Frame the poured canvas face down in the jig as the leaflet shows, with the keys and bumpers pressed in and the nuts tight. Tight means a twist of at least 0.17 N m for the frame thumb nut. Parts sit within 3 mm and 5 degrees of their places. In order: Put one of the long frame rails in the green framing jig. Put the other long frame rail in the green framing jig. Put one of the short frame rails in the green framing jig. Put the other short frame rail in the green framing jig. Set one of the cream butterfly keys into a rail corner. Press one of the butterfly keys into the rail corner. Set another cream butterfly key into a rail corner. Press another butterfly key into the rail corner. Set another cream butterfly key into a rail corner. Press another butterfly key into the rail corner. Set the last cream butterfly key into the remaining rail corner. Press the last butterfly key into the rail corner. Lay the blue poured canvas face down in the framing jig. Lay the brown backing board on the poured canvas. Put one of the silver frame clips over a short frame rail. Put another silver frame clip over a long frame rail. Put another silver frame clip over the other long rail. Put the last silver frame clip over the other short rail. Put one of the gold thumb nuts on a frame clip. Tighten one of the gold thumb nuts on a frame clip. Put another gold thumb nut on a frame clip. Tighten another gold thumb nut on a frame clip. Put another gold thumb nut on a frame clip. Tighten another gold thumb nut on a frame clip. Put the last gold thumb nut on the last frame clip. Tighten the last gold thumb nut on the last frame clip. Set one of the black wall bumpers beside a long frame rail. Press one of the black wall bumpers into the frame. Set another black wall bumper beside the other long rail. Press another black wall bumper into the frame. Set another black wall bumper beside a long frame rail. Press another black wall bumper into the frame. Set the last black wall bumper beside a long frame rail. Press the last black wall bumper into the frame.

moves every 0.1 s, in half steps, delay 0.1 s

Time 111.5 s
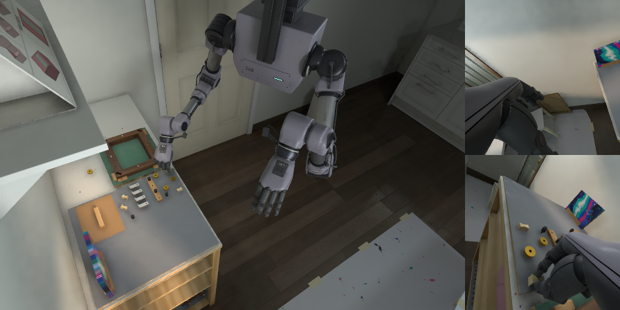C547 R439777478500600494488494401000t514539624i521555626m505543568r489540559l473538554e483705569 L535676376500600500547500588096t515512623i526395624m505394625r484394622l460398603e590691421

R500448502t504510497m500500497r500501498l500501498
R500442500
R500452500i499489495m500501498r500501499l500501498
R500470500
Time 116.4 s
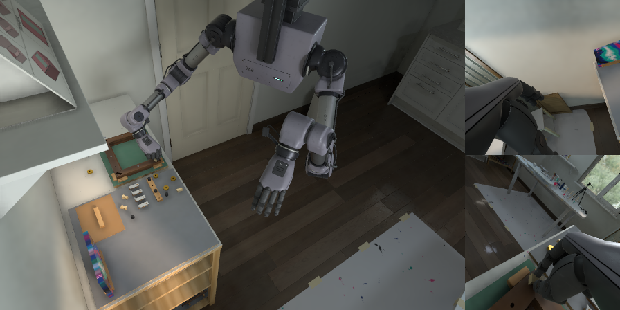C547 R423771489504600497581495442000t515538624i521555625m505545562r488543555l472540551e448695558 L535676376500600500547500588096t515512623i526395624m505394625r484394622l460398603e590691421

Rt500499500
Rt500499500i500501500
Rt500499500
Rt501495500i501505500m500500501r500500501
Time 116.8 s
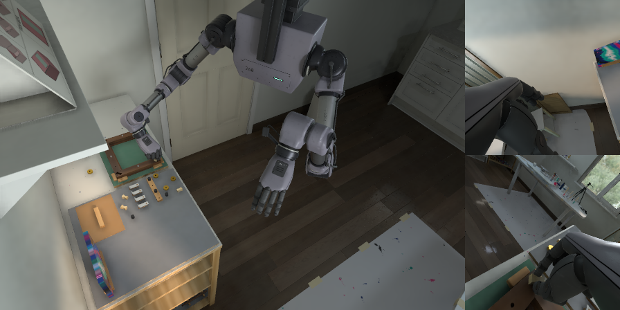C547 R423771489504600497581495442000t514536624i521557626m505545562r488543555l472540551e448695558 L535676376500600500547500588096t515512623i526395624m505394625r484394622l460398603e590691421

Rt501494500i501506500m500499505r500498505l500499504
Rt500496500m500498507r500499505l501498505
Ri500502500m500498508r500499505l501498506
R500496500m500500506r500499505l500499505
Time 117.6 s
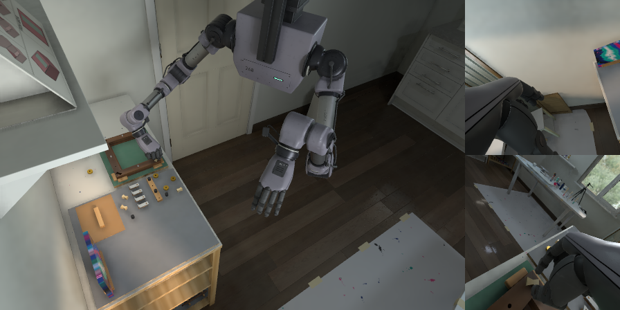C547 R423769489504600497581495442007t515531624i522563626m505543573r489541565l473538559e447694560 L535676376500600500547500588096t515512623i526395624m505394625r484394622l460398603e590691421

R483494508r500499501
R485500508
R492506503
R498510500
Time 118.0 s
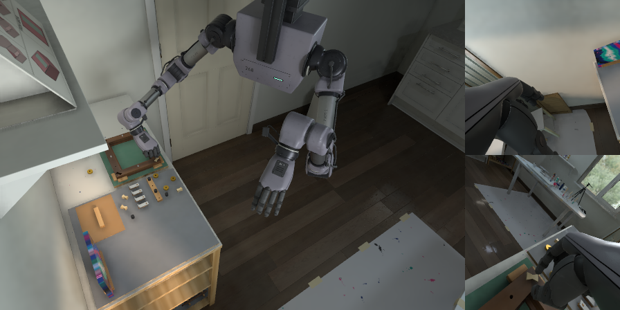C547 R420768490504600497581495442007t515531624i522563626m505543574r489540566l473538559e445692560 L535676376500600500547500588096t515512623i526395624m505394625r484394622l460398603e590691421

R498514500
R498518502
R498518500
R500512500
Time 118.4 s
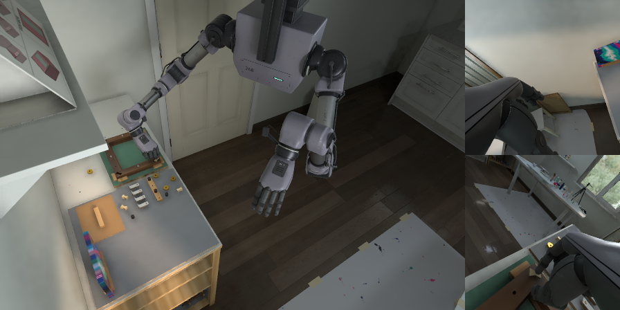C547 R419770490504600497581495442007t515531624i522563626m505543574r489540566l473538559e446693558 L535676376500600500547500588096t515512623i526395624m505394625r484394622l460398603e590691421

R500508502
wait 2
R500504502
R502496500
R505480493500504500500
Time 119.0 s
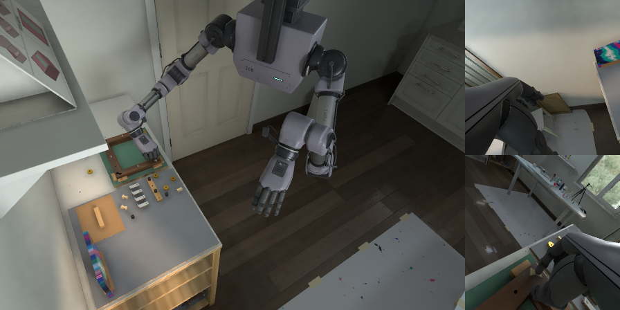C547 R419771490505600497581494442007t515531624i522562625m505543574r489540566l473538559e446694557 L535676376500600500547500588096t515512623i526395624m505394625r484394622l460398603e590691422

R513464487500508500500t500499500i500501500
R525458473500518500500
R540460456500528500500
R552472440500536500500
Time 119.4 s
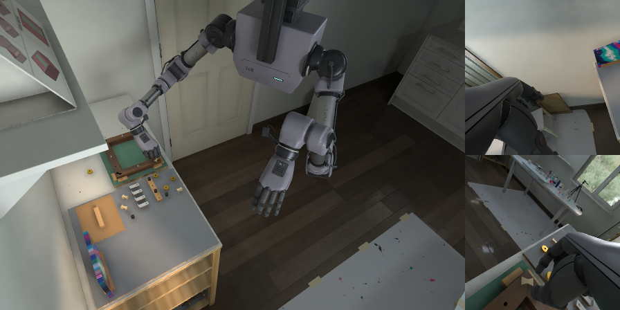C547 R422765487504600497577495437008t515530624i522563626m505543574r489540566l473538559e445691562 L535676376500600500547500588096t515512623i526395624m505394625r484394622l460398603e590691421

R559486430498540500500
R565498425498544500500
R565500425498544500500
R565504427500544500500
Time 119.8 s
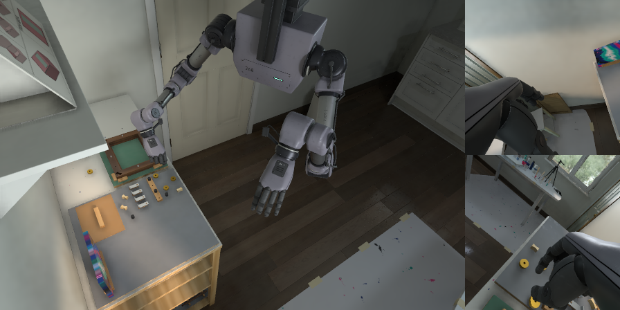C547 R434761473503600496555495417009t515530624i522564626m505543574r489540566l473538559e457699562 L535676376500600500547500588096t515512623i526395624m505394625r484394622l460398603e590691421

R563508429500542500500
R560522436498538500500
R551534447498534500500
R540536460500526500500
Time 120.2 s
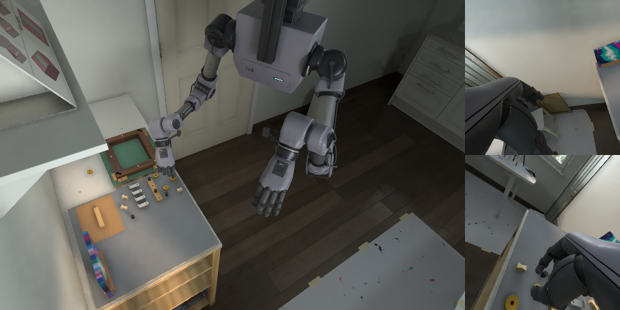C547 R448763458502600494527494404009t515530624i522564626m505543574r489540566l473538559e481710551 L535676376500600500547500588096t515512623i526395624m505394625r484394622l460398603e590691421

R527530473500514502500
R511516487500506502500
hold
hold
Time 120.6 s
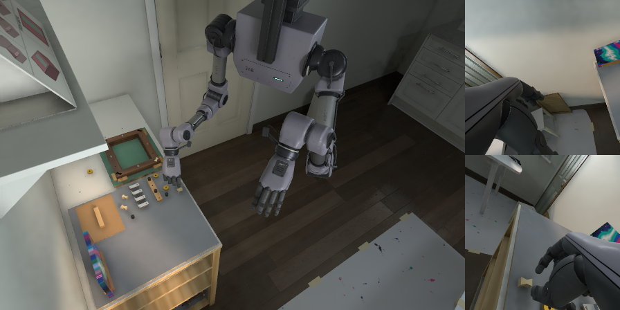C547 R454769452501600494514494401009t515530624i522564626m505543574r489540566l473538559e494713543 L535676376500600500547500588096t515512623i526395624m505394625r484394622l460398603e590691421

hold
R504508498
R506514495
R510522495
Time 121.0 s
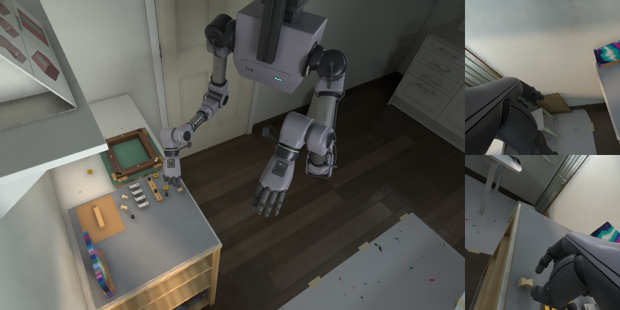C547 R454770451501600494514494401009t515530624i522564626m505543574r489540566l473538559e494713542 L535676376500600500547500588096t515512623i526395624m505394625r484394622l460398603e590691421

R510530495500498500500
R506532495
R502528496
R500518498
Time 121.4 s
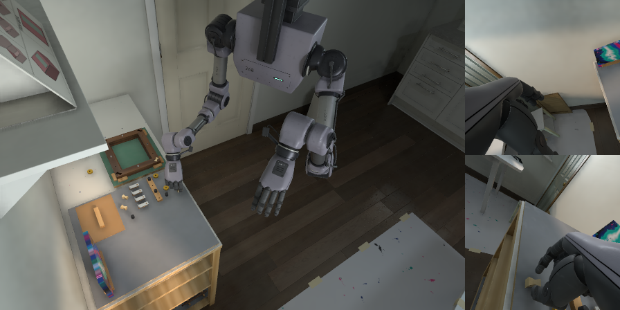C547 R456775450501600494515494401009t515530624i522564626m505543574r489540566l473538559e496713540 L535676376500600500547500588096t515512623i526395624m505394625r484394622l460398603e590691421

R498510500
hold
hold
Rt500501500i500499500
Rt500505500i499495500
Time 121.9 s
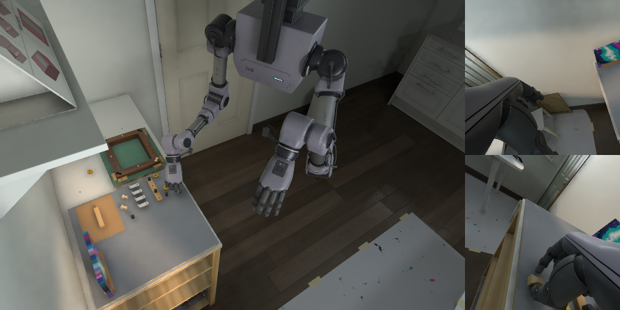C547 R455778450501600494515494401009t515530624i522564626m505543574r489540566l473538559e495713539 L535676376500600500547500588096t515512623i526395624m505394625r484394622l460398603e590691421

hold
Rt500504500i499495500
Rt500504500i499495500
Rt500504500i499495500
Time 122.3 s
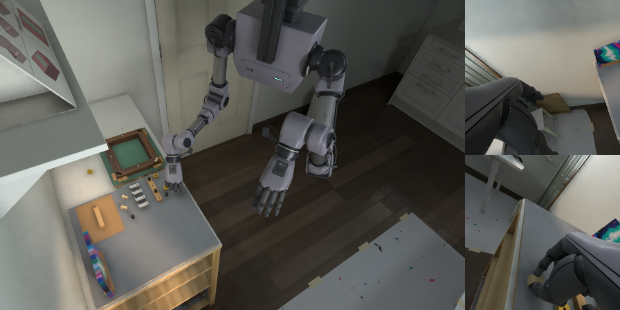C547 R455778450501600494515494401001t515535624i521558626m505543574r489540566l473538559e495713540 L535676376500600500547500588096t515512623i526395624m505394625r484394622l460398603e590691421

Rt500504500i499494500
Rt501501500i500497499
Rt501505498i499493497m500500498r500500498l500500499
Rt501510496i499490495m500500497r500500497l500500497
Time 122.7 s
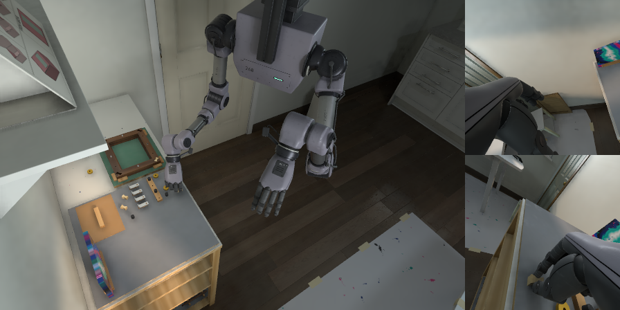C547 R455778450501600494515494401000t515536625i521555626m505543574r489540566l473538559e495713540 L535676376500600500547500588096t515512623i526395624m505394625r484394622l460398603e590691421

Rt501512496i499489495m500500497r500500497
Rt502512496m500500497r500500497l500500498
Rm500500497r500500497l500500498
R500496500m500500497r500500497l500500498
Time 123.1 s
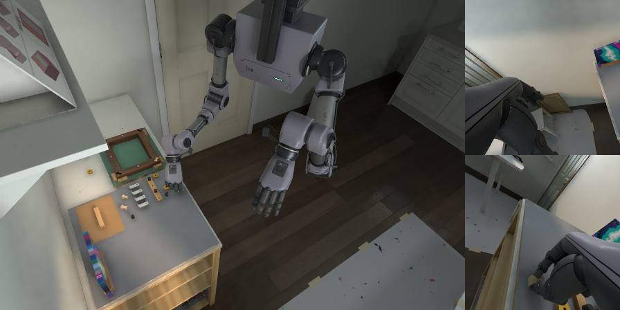C547 R455778450501600494515494401000t513538624i521554625m505543570r489540562l473538556e495713540 L535676376500600500547500588096t515512623i526395624m505394625r484394622l460398603e590691421

R500490500i499489496m500500497r500500497l500500498
R500476500
R500462500m500500497r500501497l500501498
R498448500
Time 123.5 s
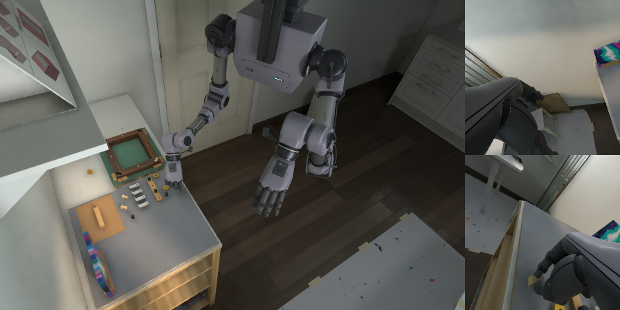C547 R455774450501600494515494401000t513538624i521554626m505543567r489540559l473538554e495713540 L535676376500600500547500588096t515512623i526395624m505394625r484394622l460398603e590691421

R498444500t504511497m500500497l500501498
R500454500m500501498r500501499l500501499
R502468500
R502482502
